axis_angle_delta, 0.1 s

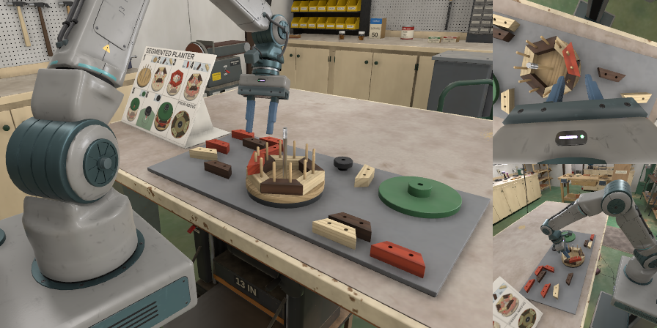R 500 90 143, -35 -19 -92, -48 88 0, 40. Base. Camera -54 -531 426, 58 70 -41, 76 -65 -4

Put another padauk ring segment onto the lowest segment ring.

position: 4.5 3.9 -1.3; rotation: 0.00 0.00 -1.00 14.4; gripper: 4.2
base: 0.0 0.0 0.0
